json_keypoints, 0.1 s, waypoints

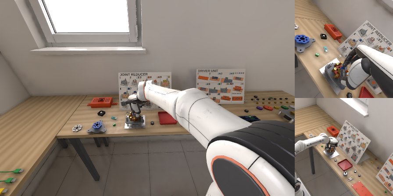R 587 210 84, 3 3 -100, 93 37 4, 2, tips 26 49 155, 26 82 157, 9 64 89, -15 61 79, -32 59 72. Base. Camera 29 153 586, 83 -4 -56, -5 -100 0
{"arm": {"points": [583.8, 205.5, 203.8, 576.8, 205.5, 83.5, 597.6, 213.8, 84.4], "thumb": [25.7, 49.2, 155.1], "index": [26.1, 81.8, 157.4], "middle": [9.4, 64.0, 89.5], "ring": [-14.6, 60.7, 79.4], "little": [-31.5, 59.3, 72.3]}, "base": [0.0, 0.0, 0.000]}

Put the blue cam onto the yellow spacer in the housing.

{"arm": {"points": [584.3, 204.9, 200.1, 578.2, 205.1, 79.8, 596.8, 213.0, 80.6], "thumb": [27.3, 60.2, 150.1], "index": [27.4, 72.2, 152.6], "middle": [9.4, 63.6, 89.7], "ring": [-14.9, 61.0, 78.9], "little": [-30.0, 59.0, 73.2]}, "base": [-0.1, 0.1, 0.000]}
